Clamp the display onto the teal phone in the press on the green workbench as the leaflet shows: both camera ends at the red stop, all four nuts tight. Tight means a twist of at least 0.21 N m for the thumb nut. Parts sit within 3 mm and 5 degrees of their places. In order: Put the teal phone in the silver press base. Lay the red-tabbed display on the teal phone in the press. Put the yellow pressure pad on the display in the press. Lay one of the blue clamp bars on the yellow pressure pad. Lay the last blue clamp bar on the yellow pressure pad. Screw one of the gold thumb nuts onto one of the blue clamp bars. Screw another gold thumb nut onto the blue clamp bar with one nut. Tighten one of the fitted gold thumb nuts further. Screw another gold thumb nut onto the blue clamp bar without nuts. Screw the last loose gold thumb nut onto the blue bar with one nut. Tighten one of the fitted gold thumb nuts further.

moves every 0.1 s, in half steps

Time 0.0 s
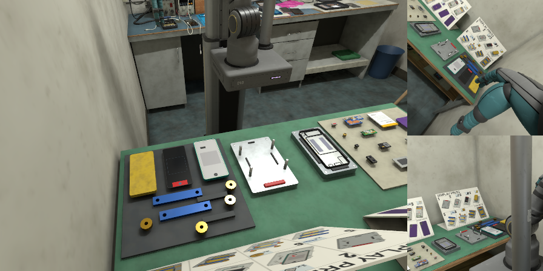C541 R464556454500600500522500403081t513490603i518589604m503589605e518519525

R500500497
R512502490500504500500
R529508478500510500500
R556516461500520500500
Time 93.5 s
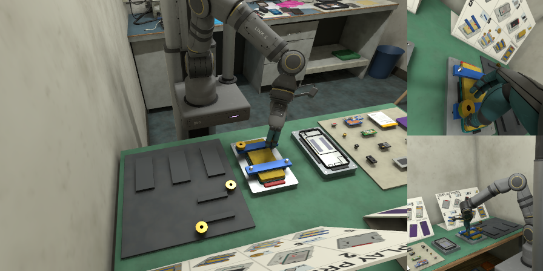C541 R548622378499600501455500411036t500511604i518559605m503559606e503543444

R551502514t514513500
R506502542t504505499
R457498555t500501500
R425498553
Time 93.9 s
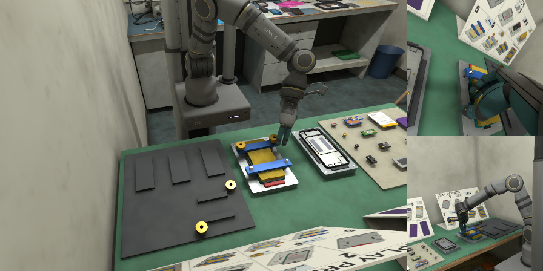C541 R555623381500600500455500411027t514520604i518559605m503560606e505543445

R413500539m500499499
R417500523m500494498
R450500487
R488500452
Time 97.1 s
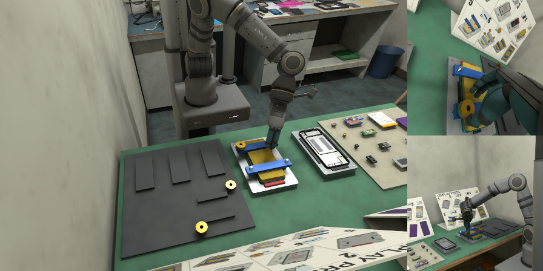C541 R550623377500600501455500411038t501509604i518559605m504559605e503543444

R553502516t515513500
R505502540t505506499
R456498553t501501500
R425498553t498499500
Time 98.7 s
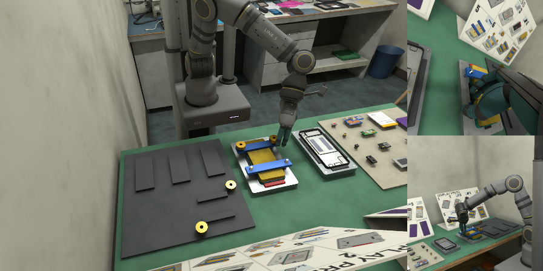C541 R556623380500600500455500411026t515520604i518559605m503560605e505543445

R413500539m500499500
R417500526m499493499
R441500513m500497499
Rm500499500
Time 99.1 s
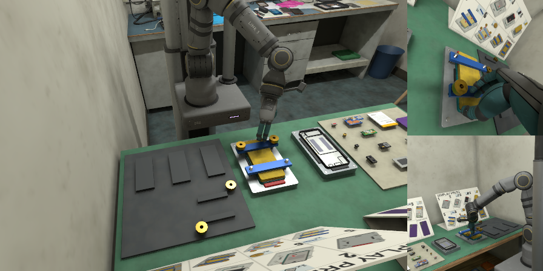C541 R543623386500600500455500411027t513519604i518560605m503559605e501539457

hold
hold
hold
hold
R507500474
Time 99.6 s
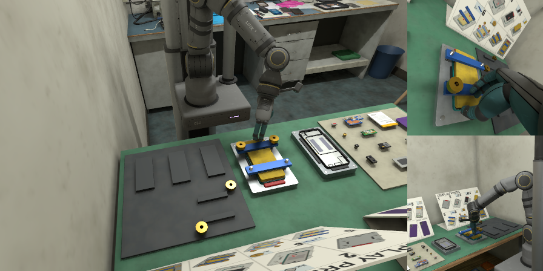C541 R541623386500600500455500411027t513519604i518559605m503559605e500539458

R519500448
R548500433e508526410
R575500437
R588500465
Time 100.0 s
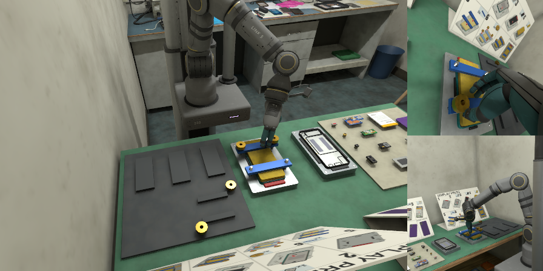C541 R546623378499600501454500411031t503515604i518559605m503559605e502542447

R590500489t511504501
R554500515t515513501
R505500540t505506500
R456498553t501502500
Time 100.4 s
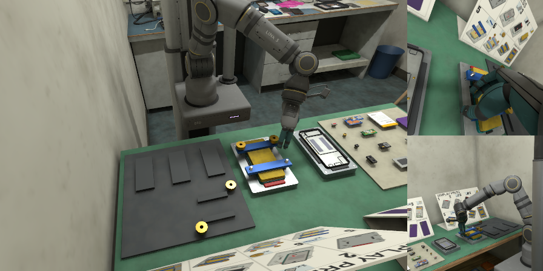C541 R557623378499600500454500411027t514519605i518559605m503559605e505545442

R423500554t499500500
R411500541
R419502521t499499500
R450500487
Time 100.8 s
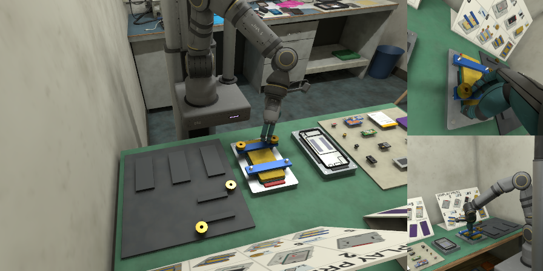C541 R545623386500600500455500411028t513520605i518561605m504560606e501539454

R488500452
R535500436
R571500438
R588500465
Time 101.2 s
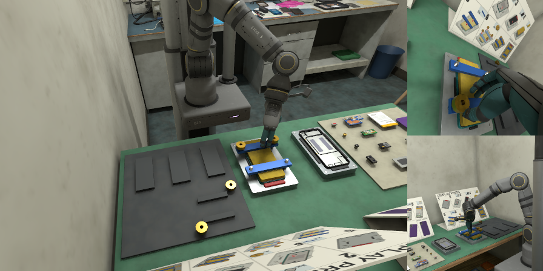C541 R546623378499600501454500411031t503515604i518559605m503559605e502542447

R589500488t511505500
R548502514t514513500
R498502538t505506499
R454498551t500501500
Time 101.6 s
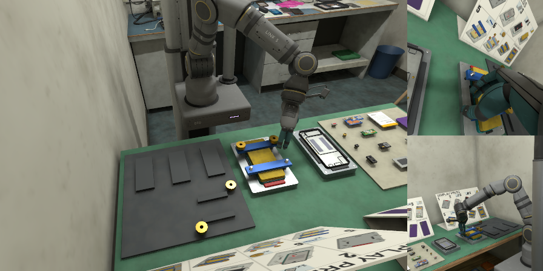C541 R556624379500600500455500411026t515520604i518559605m503559605e505544442

R428498551
R424500538
R430500520
R457500486
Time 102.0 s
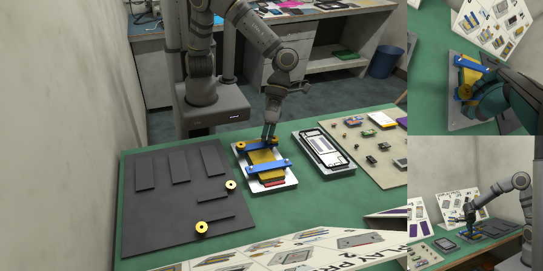C541 R545624385500600500455500411028t513520604i518561605m503559606e501540454

R489500457
R526500444e503522432
R554500449
R572500471
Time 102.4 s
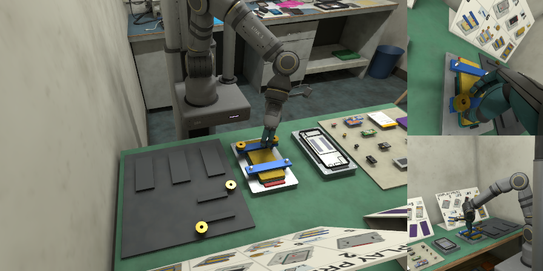C541 R546624379499600501455500411031t505515604i518559605m503559605e501542447

R579500491t509505500
R549500511t513511500
R509500532
R465498545t501502500
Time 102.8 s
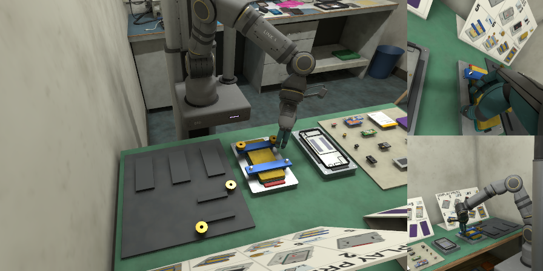C541 R555624378499600500454500411027t514519604i518559605m503559605e504544442

R438498547t499499500
R425500535
R429500518
R456500488m500497499
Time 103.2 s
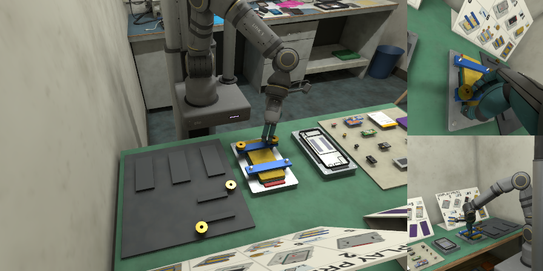C541 R546624385500600500455500411028t513519604i518561605m504560606e501540453

R488500458t499500500m500499499
R526500444
R555502451m500501500
R572500471
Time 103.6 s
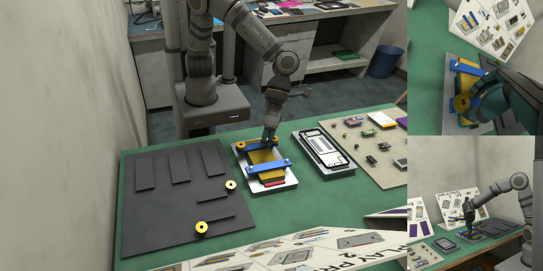C541 R546624379499600501454500411030t504516604i518559605m504559605e501542447

R579500491t510504501
R557500512t519506502
R513500528t517510501
R465498545t504503500
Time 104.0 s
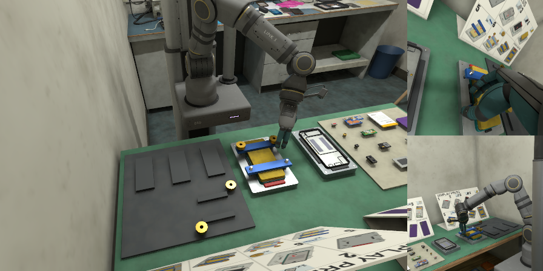C541 R555624379499600500455500411027t514520604i518559605m504559605e505544443

R435498547t499500500
R426500536
R433502520t498497500i500502500m499496499
R476500497t499497500
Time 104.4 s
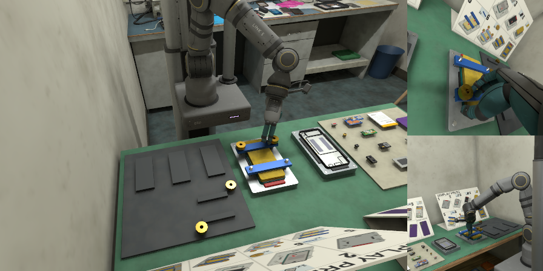C541 R546624385500600500455500411029t513520605i518561605m503560605e501540453

R522502476m500501500
R538502473
hold
hold
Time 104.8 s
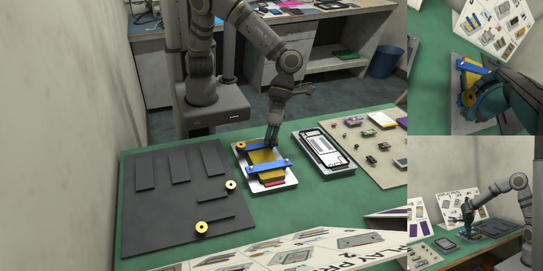C541 R549624382500600500455500411031t513517605i518562605m503561605e502541448

hold
hold
R500500497
Rt500503500i500497500m500497500
R500498497t500505500i500495500m500495500
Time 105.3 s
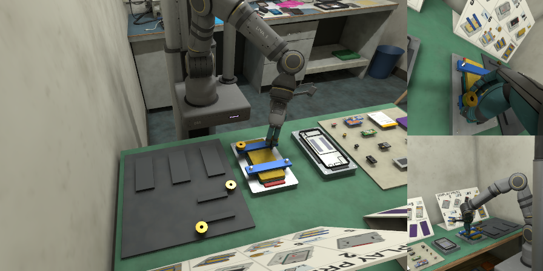C541 R549624381500600500454500411029t513518605i518561605m503560605e502542448

Rm500495500
Rt500505500i500495500m500495500
Rt500499500i500495500m500495500
Rt500499500i499500500m500495500
Rt500506498i500497499m500499499
R500500500t501519495i499490497m500496498
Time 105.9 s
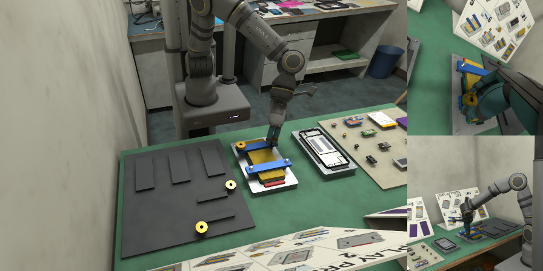C541 R549624381500600500454500411023t513520605i518557606m503554606e502542448

Rt503528490i499484494m500493496
Rt502521493i499487496m500494497
R499500498500502500500t503521493i500486495m501493497
R499500498500506500500e497504490
R499500498500514500500t503522492i500485495
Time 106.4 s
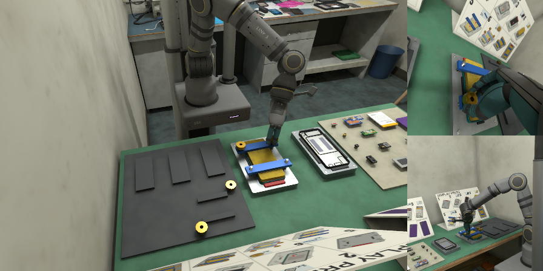C541 R550624381500600500453500412019t512523604i518555605m504554605e503542447

R499500498500518500500
R499498498500520500500t504525490i499484494m500492497
R499500498500522500500t505527490i498483494m500491497
R499500498500522500500t506527489
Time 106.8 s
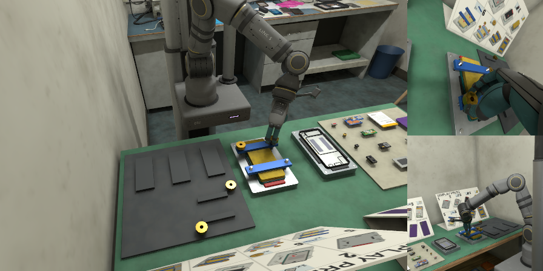C541 R550624382500600500445500417019t511524604i519555605m504555605e503543445

R499500498500522500500t506528488i498482493m500490496
R499500498500522500500t507528488
R497500500500522500500t508528488
R497500500500522500500t510528489
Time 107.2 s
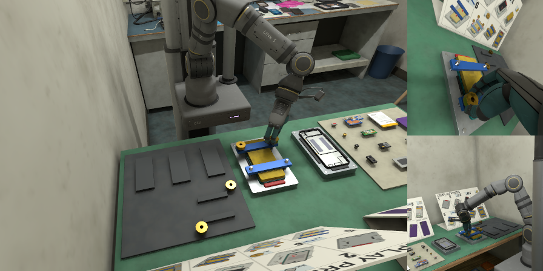C541 R550624381500600500435500424018t508524604i517555605m503555605e505544442

R497498500500518500500
R497498500500514500500
R497500500500512500500
R497500500500510500500t512529488
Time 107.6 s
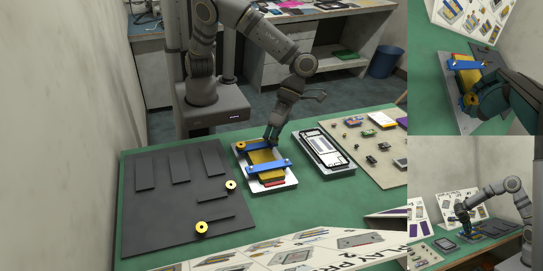C541 R550624381500600500429500430019t508524604i517555605m503555605e506545440

R497500500500508500500
R497498500500508500500
R497498500502508499500
R497500500502508499500
